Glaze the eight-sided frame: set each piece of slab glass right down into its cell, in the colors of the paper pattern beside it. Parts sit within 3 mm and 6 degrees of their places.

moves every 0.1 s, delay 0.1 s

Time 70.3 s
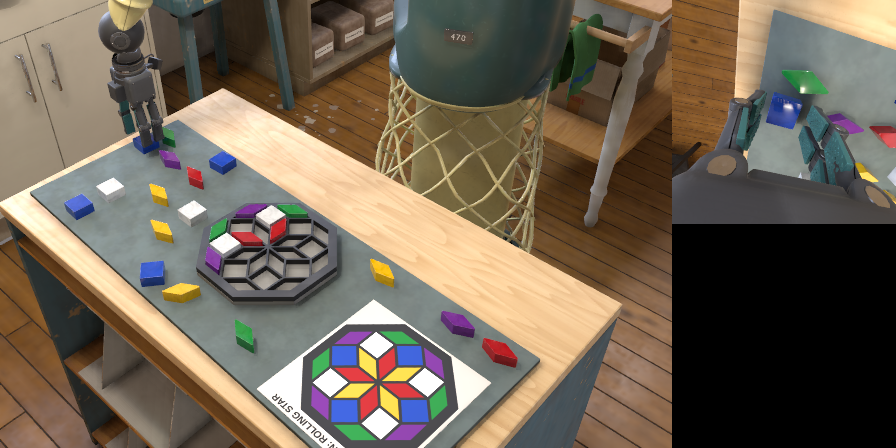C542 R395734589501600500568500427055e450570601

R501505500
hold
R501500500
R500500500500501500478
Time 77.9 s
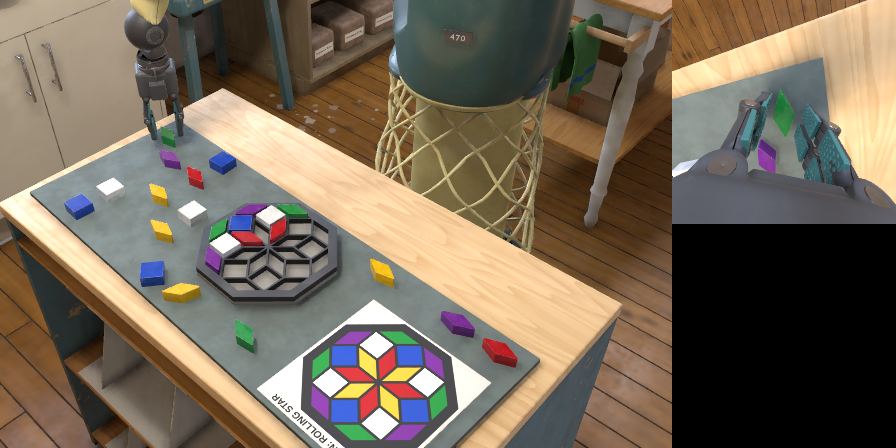C542 R406735595500600500597500524042e443565619

R501502500
hold
hold
R500500499500500500478
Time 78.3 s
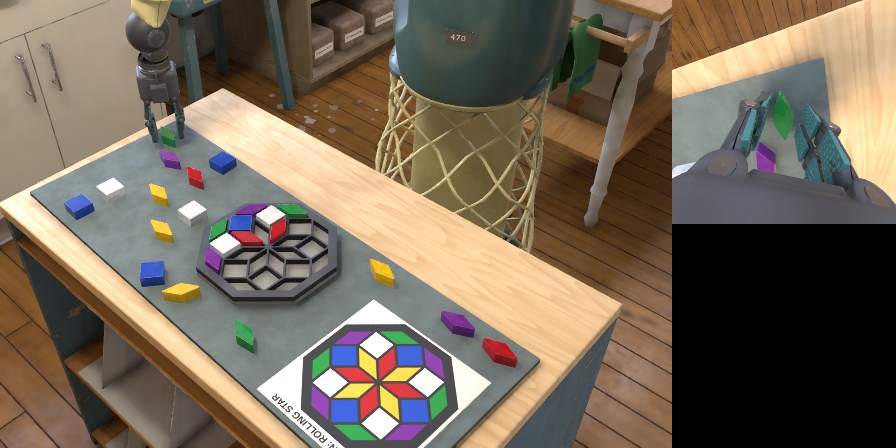C542 R406737595500600500597500524042e442567618

hold
R501499500
hold
R500498500
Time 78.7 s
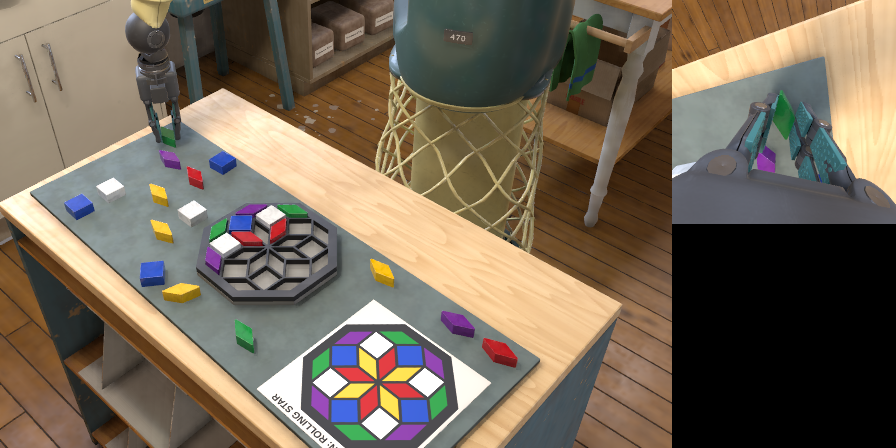C542 R406737595500600500597500524027e442567618

R500493500
R501486499
R505479492500498500500
R509475484500496500500
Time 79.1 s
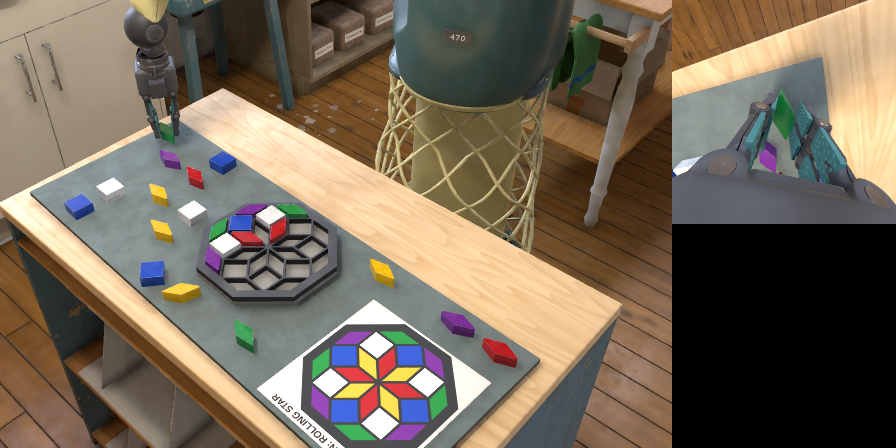C542 R406733595500600500597500524027e444565620

R512479474500495500500e522488490
R515486466500495500500
R519493458500494500500
R521498453500494500500
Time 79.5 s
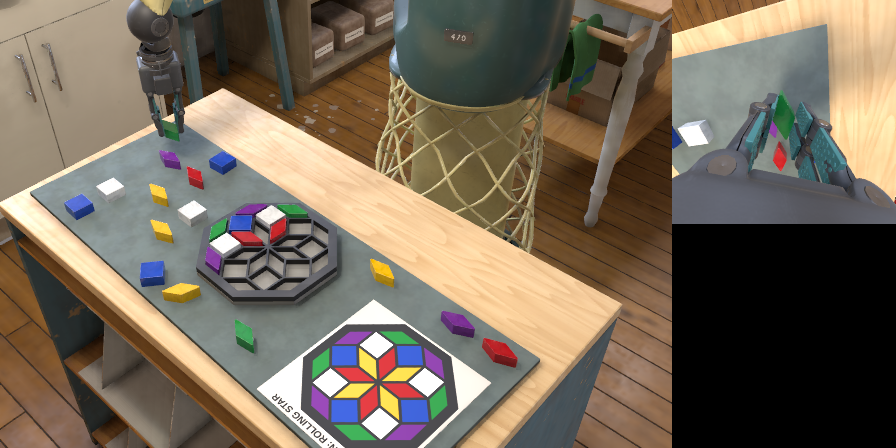C542 R412725582500600500595500531027e453559616

R522499451500494500500
R523500451499493499500
R522500451499493499500
R521499451499494500500
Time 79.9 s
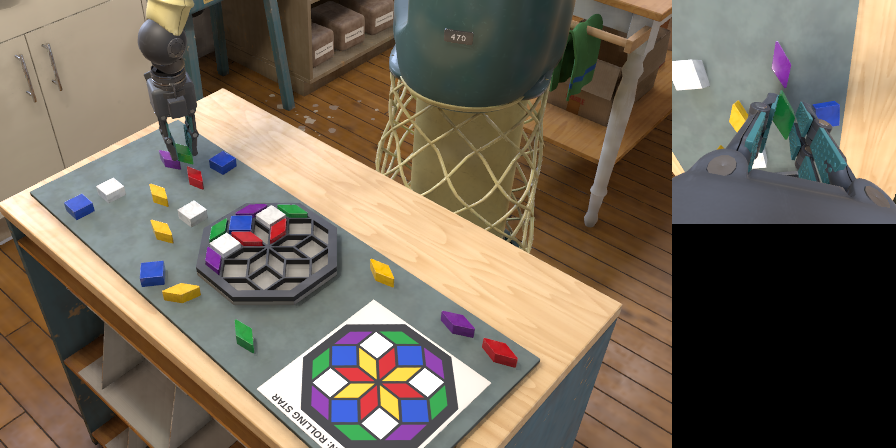C542 R422725561500600501591500541027e460561603

R522499451499494500500
R523499451499494500500
R522500452499494499500
R522500451499494499500e515510475
